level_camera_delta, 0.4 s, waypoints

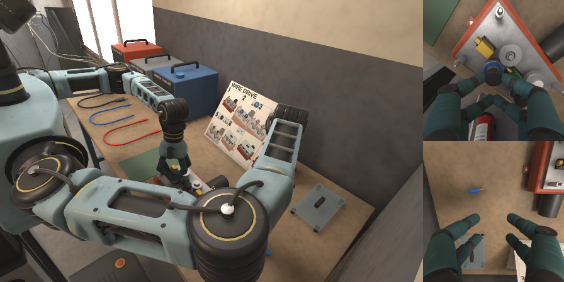R 182 455 414, -1 100 0, -67 -1 74, 40, tips 19 -28 131, 19 28 131, -19 28 131, -19 -28 131. L -94 513 513, -2 99 -14, 99 1 -10, 18, tips 18 17 130, 19 -17 131, -19 -5 126, -19 5 126. Base. Camera 1456, 3 58 81, 100 -6 0

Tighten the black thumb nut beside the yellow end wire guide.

R500500500500499499501t500500500i500500500m500500500r500500500 L493500502499546500485t500475487i500538477m500524484r500476484 B500500500
